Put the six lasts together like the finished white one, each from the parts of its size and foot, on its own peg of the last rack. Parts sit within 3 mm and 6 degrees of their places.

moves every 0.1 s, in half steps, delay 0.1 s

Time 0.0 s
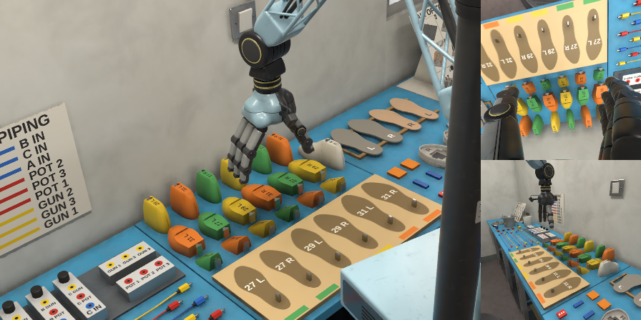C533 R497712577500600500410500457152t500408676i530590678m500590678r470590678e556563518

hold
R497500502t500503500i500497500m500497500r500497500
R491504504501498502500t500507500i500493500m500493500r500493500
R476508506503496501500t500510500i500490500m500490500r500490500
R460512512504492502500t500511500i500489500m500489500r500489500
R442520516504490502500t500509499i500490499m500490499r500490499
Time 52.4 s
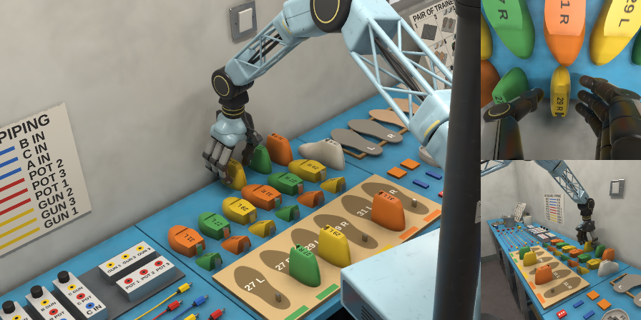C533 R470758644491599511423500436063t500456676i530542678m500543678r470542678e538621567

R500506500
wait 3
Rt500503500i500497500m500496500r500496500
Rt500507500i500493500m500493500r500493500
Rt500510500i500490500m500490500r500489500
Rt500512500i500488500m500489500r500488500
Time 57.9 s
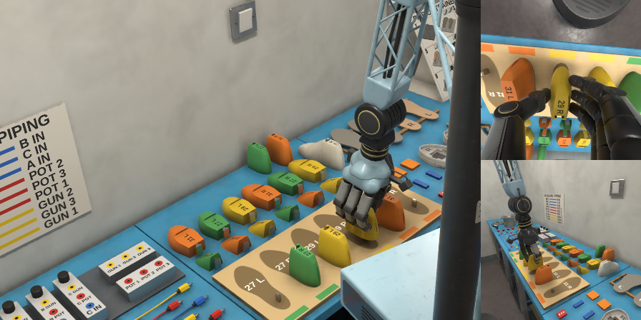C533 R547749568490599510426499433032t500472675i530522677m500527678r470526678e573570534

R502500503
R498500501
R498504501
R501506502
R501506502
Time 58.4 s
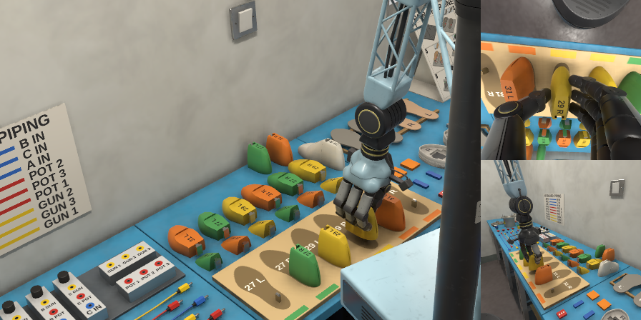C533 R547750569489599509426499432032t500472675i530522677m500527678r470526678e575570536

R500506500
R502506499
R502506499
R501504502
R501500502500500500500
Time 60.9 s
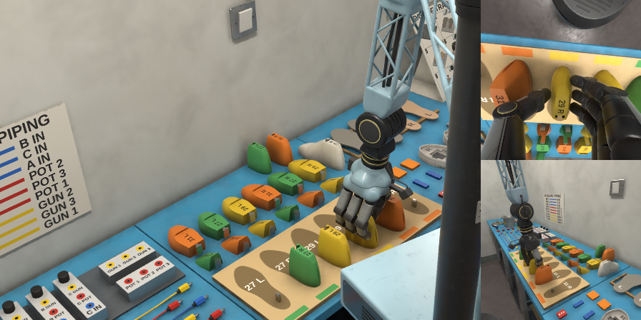C533 R547756569489599509427498432038t500469675i530525678m500531678r470529679e571575541

Rt500494500i500509500m500504499r500505499
R500498500t500498500m500500501r500501500
R500490500i500499500m500499500
R500480500
R499462498
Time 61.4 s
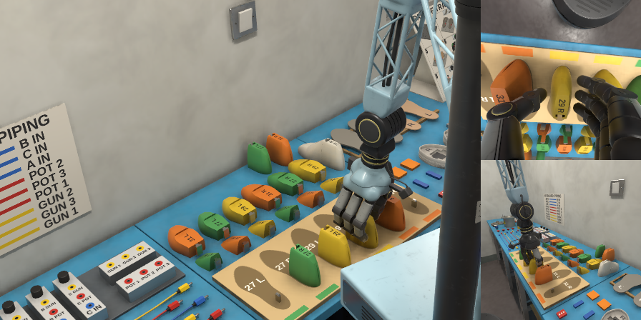C533 R547755569489599509426498432052t500461676i530537678m500537678r470537678e571574540

R497448502
R489436517
R478434536
R464456559e518494491
R452482577
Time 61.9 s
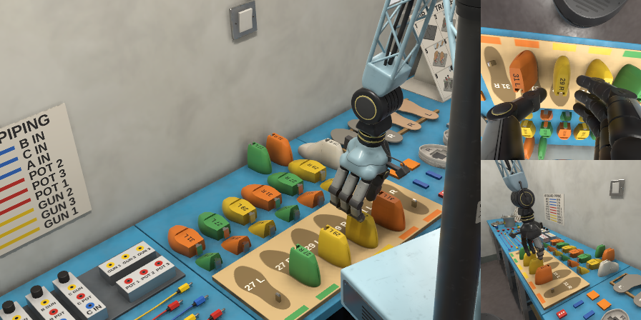C533 R545741573490599510426499432052t500461676i530537678m500537678r470537678e581566530

R445500584500500500500
R446502585
R445502584
R444500586
R444500586502502499500
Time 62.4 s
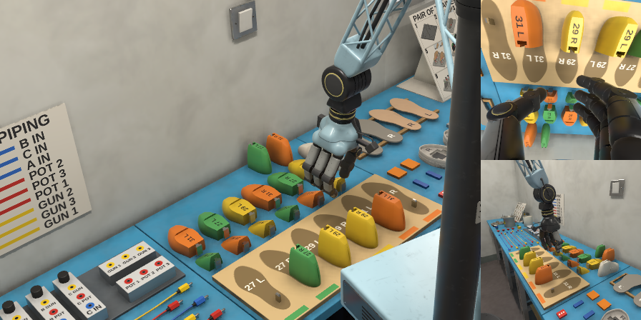C533 R531739594490599509426499432052t500461676i530536678m500537678r470537678e578573539

R444498586
R444498586
R447498584
R448500586
R445502588
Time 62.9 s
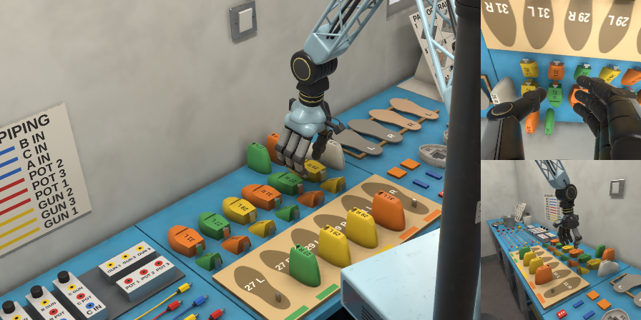C533 R517738618491599509426499433052t500461676i530536678m500537678r470537678e572584551

R445502588
R444502586
R445500584
R447502584503502501500
R450504580
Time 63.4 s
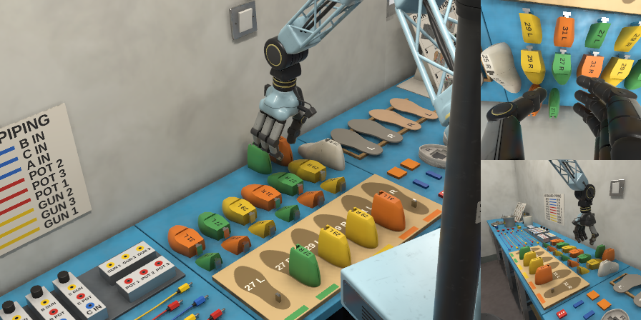C533 R502739641490599509426499433052t500461676i530536678m500537678r470537678e564599563

R450508573
R459520558
R470530538
R484528523
R490520511
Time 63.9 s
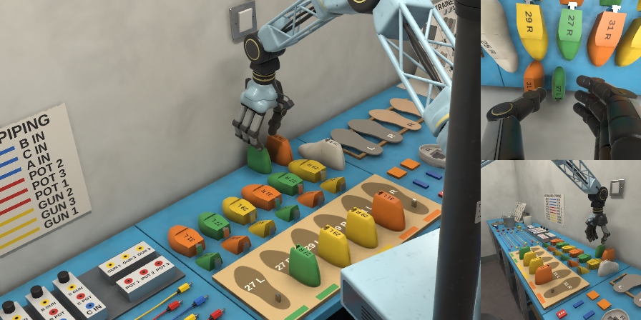C533 R490743658491599509425499434052t500461676i530536678m500537678r470537678e556616571

R496510505
R500504500502500499500
hold
R499498498
hold
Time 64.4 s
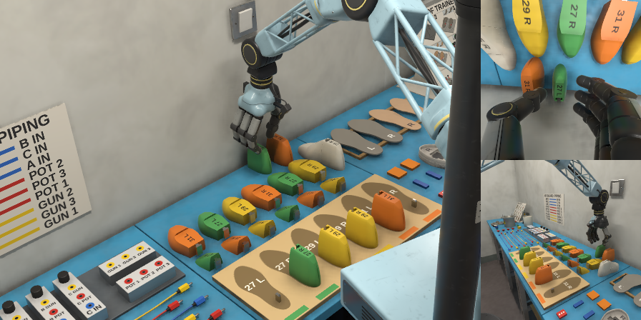C533 R489745660491599510425500434052t500461676i530536678m500537678r470537678e554619572

hold
R500504500
R499510503
R498522504
R498528504
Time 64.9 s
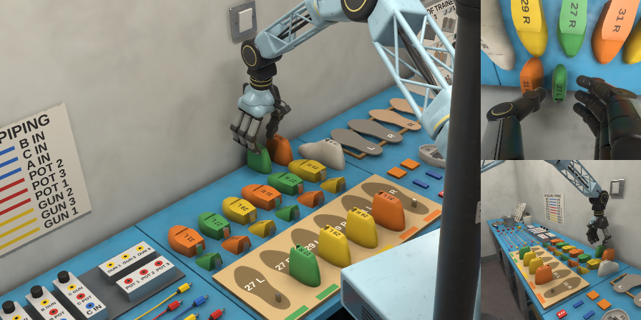C533 R489747660491599510425500434052t500461676i530536678m500537678r470537678e554619572

R498534504
R498538504
R498538504
R498532504
R498524501
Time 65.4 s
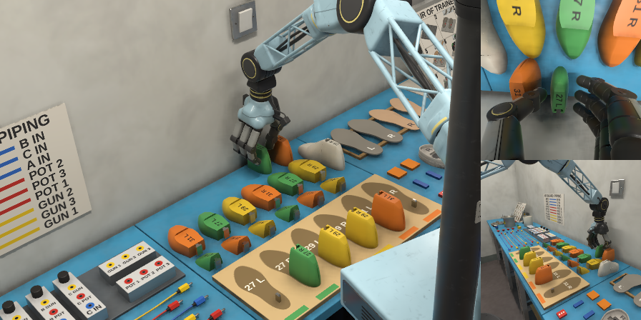C533 R488756661491599510425500434052t500461676i530536678m500537678r470537678e552626574

R498514501
R498506501
hold
hold
hold
Rt500501500i500499500m500499500r500498500
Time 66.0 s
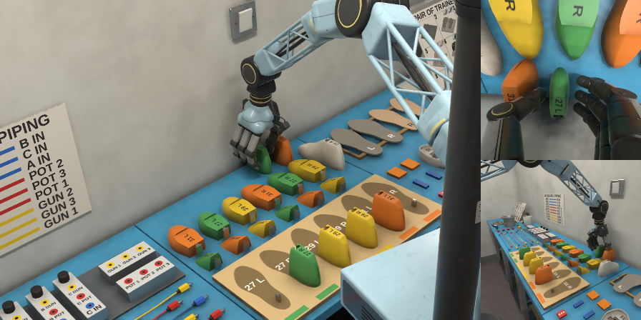C533 R488759661491599511425500434052t500461676i530536678m500537678r470537678e551629575

Rt500505500i500496500m500496500r500495500
Rt500508500i500492500m500492500r500492500
Rt500511500i500489500m500489500r500489500
Rt500511500i500489500m500489500r500489500
Rt500502500i500501500m500501500r500499500
Rt500509497i500497499m500497499r500496498
